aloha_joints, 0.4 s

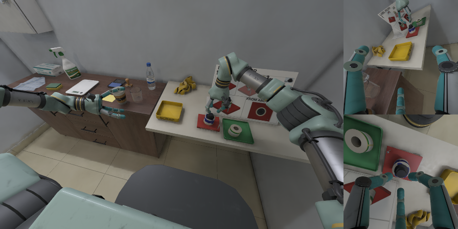R joints 86 15 -78 67 -140 122 112, 601 -84 117, 0 0 -100, 22 98 0, 39, tips 0 -29 146, 24 14 145, -23 13 145. L joints -33 112 -10 99 18 59 119, 463 371 161, 50 -81 -30, -85 -53 1, 142, tips 0 82 147, 71 -41 147, -71 -41 147. Torso joints 329. Base. Camera 104 22 545, 67 17 -72, 25 -97 0
[-0.581, 1.959, -0.173, 1.735, 0.309, 1.031, 2.072, 1.00, 0.000, 0.082, 0.147, 0.071, -0.041, 0.147, -0.071, -0.041, 0.147, 1.507, 0.262, -1.357, 1.172, -2.445, 2.135, 1.947, 0.28, 0.000, -0.029, 0.146, 0.024, 0.014, 0.145, -0.023, 0.013, 0.145, 0.329, 0.000, 0.000, 0.000]

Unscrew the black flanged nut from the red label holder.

[-0.581, 1.959, -0.173, 1.735, 0.309, 1.031, 2.072, 1.00, 0.000, 0.082, 0.147, 0.071, -0.041, 0.147, -0.071, -0.041, 0.147, 1.445, 0.267, -1.353, 1.193, -2.464, 2.086, 1.983, 0.32, 0.000, -0.031, 0.146, 0.026, 0.015, 0.146, -0.027, 0.016, 0.146, 0.329, 0.000, 0.000, 0.000]
